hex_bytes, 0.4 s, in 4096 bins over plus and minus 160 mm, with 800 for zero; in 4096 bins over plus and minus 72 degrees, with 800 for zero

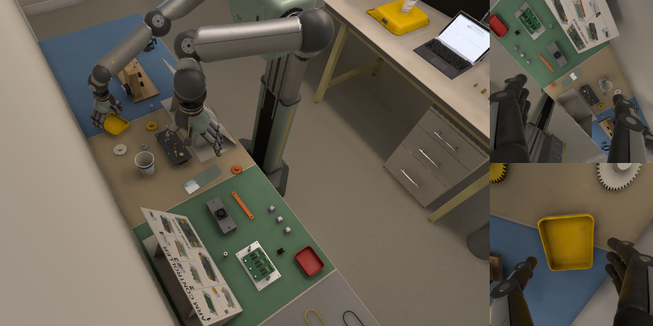R -513 1235 991, -6 100 4, -55 0 -83, 108, tips 0 -64 145, 23 62 147, 0 62 146, -23 62 147. L -81 796 567, 0 100 0, -99 0 11, 126, tips 0 76 145, 23 -74 147, 0 -74 147, -23 -74 147. Base. Camera 2160, 7 84 53, 100 -8 0

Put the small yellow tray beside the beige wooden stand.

8197D39167F78077F323F8008008008008008008008008008008008008047FE801800800800000800800800800800800800800800800800800800800800
